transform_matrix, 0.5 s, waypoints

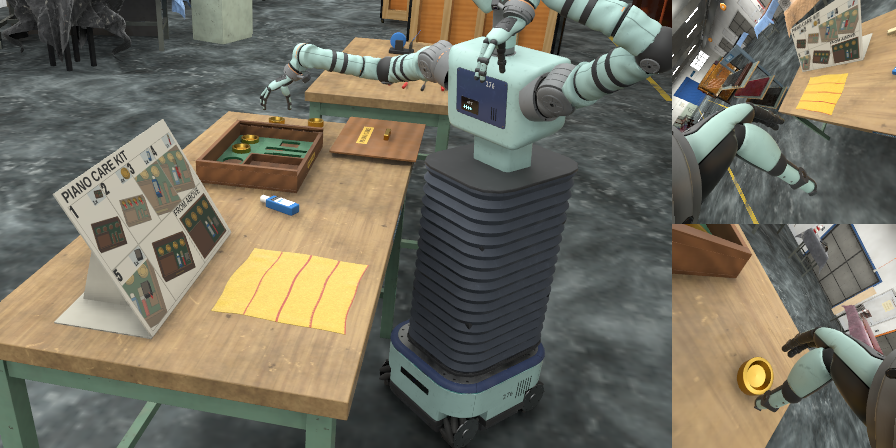R 348 -696 63, -4 -7 -100, 87 -49 0, 72, tips 13 -3 104, 18 81 105, 3 82 106. L 378 267 403, 1 -1 -100, -97 -26 -1, 81, tips 13 10 103, 18 -89 104, 3 -90 105. Base. Camera 1431 1214 725, -52 -73 -45, -83 56 4
right matrix: 0.491 0.870 -0.044 0.348 0.867 -0.493 -0.073 -0.696 -0.085 -0.002 -0.996 0.063; gripper: 0.072; thumb: 0.013 -0.003 0.104; index: 0.018 0.081 0.105; middle: 0.003 0.082 0.106
left matrix: 0.259 -0.966 0.008 0.378 -0.966 -0.259 -0.006 0.267 0.008 -0.006 -1.000 0.403; gripper: 0.081; thumb: 0.013 0.010 0.103; index: 0.018 -0.089 0.104; middle: 0.003 -0.090 0.105
base: 0.000 0.000 0.000

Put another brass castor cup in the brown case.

right matrix: 0.499 0.866 -0.046 0.347 0.862 -0.501 -0.074 -0.694 -0.087 -0.003 -0.996 0.019; index: 0.017 0.081 0.105; middle: 0.004 0.082 0.106
left matrix: 0.259 -0.966 0.008 0.378 -0.966 -0.259 -0.007 0.267 0.008 -0.006 -1.000 0.403
